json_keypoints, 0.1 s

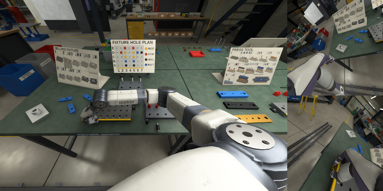R 512 99 885, 0 0 -100, 47 88 0, 6, tips 15 32 124, 15 62 125, 6 44 68, -10 40 60, -21 40 55. L 412 464 1136, 0 0 -100, -100 0 0, 96, tips 15 12 123, 21 -106 124, 4 -106 125, -13 -107 122, -28 -104 102. Base. Head -28 47. Camera 121 -37 1416, 61 -32 -73, -47 -88 0
{"right": {"points": [512.2, 99.3, 1005.3, 506.0, 87.5, 885.3, 518.2, 110.5, 885.3], "thumb": [14.9, 32.0, 124.1], "index": [15.4, 61.7, 124.7], "middle": [6.2, 44.3, 68.3], "ring": [-9.9, 39.9, 60.5], "little": [-21.3, 39.9, 54.7]}, "left": {"points": [412.1, 464.0, 1256.0, 354.1, 464.0, 1136.0, 470.1, 463.9, 1136.0], "thumb": [15.0, 12.0, 123.1], "index": [21.1, -105.7, 124.2], "middle": [4.0, -106.2, 125.3], "ring": [-12.6, -106.9, 121.5], "little": [-28.2, -104.4, 102.2]}, "base": [0.0, 0.0, 0.000], "head": [-0.485, 0.813]}

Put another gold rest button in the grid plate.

{"right": {"points": [512.2, 99.3, 1011.5, 507.4, 90.2, 891.5, 516.7, 107.9, 891.4], "thumb": [15.8, 43.5, 120.6], "index": [16.5, 52.8, 122.2], "middle": [6.2, 44.3, 65.7], "ring": [-9.9, 41.0, 57.9], "little": [-21.1, 40.4, 53.6]}, "left": {"points": [412.1, 463.9, 1256.0, 354.1, 464.0, 1136.0, 470.1, 463.9, 1136.0]}, "base": [0.1, 0.1, 0.000]}
